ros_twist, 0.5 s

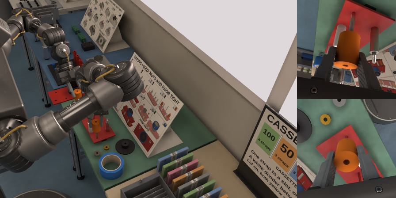R 395 -43 113, 0 0 -100, -94 34 0, 35. L 393 186 113, 11 -62 -78, 98 18 0, 34. Camera 105 -903 1064, 40 63 -66, 87 -49 6

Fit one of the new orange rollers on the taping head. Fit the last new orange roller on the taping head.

right_twist: {linear: {x: 0.000, y: -0.001, z: -0.069}, angular: {x: 0.00, y: 0.00, z: 0.00}}
right_gripper: {position: 0.025}
left_twist: {linear: {x: 0.000, y: -0.001, z: -0.071}, angular: {x: 0.00, y: 0.00, z: 0.00}}
left_gripper: {position: 0.000}
